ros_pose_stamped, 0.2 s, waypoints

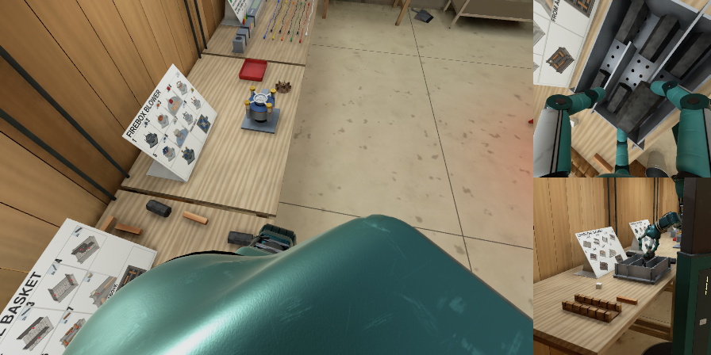R 160 166 162, 31 23 -92, -74 -55 -38, 83, tips 0 -37 152, 48 28 153, -49 28 152. Base. Camera 80 -47 853, 38 -35 -86, -67 -74 0
pose: {position: {x: 0.1599, y: 0.1656, z: 0.1620}, orientation: {x: -0.877, y: 0.440, z: -0.087, w: 0.174}}
gripper: {position: 0.0829}
thumb: {thumb_x: 0.0000, thumb_y: -0.0369, thumb_z: 0.1523}
index: {index_x: 0.0482, index_y: 0.0278, index_z: 0.1526}
middle: {middle_x: -0.0491, middle_y: 0.0283, middle_z: 0.1524}
base: {forward: 0.0000, left: 0.0000, turn_left: 0.000}

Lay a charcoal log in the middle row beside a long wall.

pose: {position: {x: 0.1587, y: 0.1353, z: 0.1557}, orientation: {x: -0.875, y: 0.445, z: -0.086, w: 0.168}}
gripper: {position: 0.0679}
thumb: {thumb_x: 0.0000, thumb_y: -0.0367, thumb_z: 0.1523}
index: {index_x: 0.0345, index_y: 0.0200, index_z: 0.1515}
middle: {middle_x: -0.0352, middle_y: 0.0204, middle_z: 0.1514}
